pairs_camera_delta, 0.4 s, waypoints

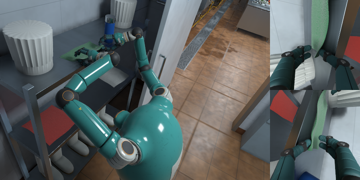R -208 -283 1232, -95 29 12, -30 -68 -67, 21, tips 0 -19 146, 12 18 146, -12 18 146. L -311 -180 1083, -86 -10 50, 18 86 48, 21, tips 0 19 146, 12 -18 147, -12 -18 146. Camera 1950, 18 -75 -64

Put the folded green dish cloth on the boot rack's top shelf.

R: position x=+21 y=-8 z=-20 rotation rx=+0.5 ry=-0.8 rz=-1.8 grip=+1 thumb thumb_x=+0 thumb_y=+0 thumb_z=+0 index index_x=+0 index_y=+1 index_z=+0 middle middle_x=+0 middle_y=+0 middle_z=+0 | L: position x=+22 y=-8 z=-20 rotation rx=+1.3 ry=-1.7 rz=+2.5 grip=-1 thumb thumb_x=+0 thumb_y=+0 thumb_z=+0 index index_x=+0 index_y=+0 index_z=+0 middle middle_x=+0 middle_y=+0 middle_z=+1
